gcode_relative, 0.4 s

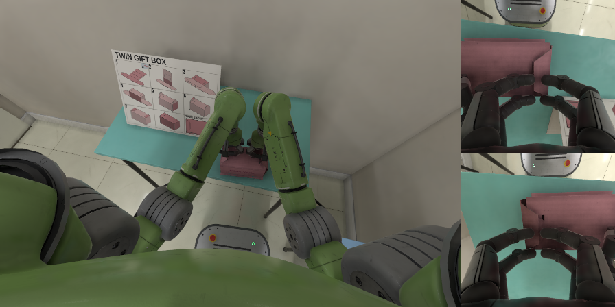R 427 -69 899, 0 -5 -100, 0 100 -5, 8, tips 18 -12 131, 18 11 131, -18 11 131, -18 -11 130. L 427 66 898, 0 5 -100, 0 100 5, 8, tips 18 11 130, 18 -12 130, -18 -11 130, -18 11 130. Base. Camera 95 8 1523, 45 6 -89, 13 -99 0

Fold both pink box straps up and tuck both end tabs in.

T1 G91 G1 X0.4 Y-0.2 Z-0.5 A0.0 B0.0 C0.0 S7.8
T1 M100 (thumb) 0.0 0.9 -0.1
T2 G91 G1 X0.0 Y0.0 Z0.0 A0.0 B0.0 C0.0 S0.0
T2 M100 (index) 0.0 1.0 -0.3
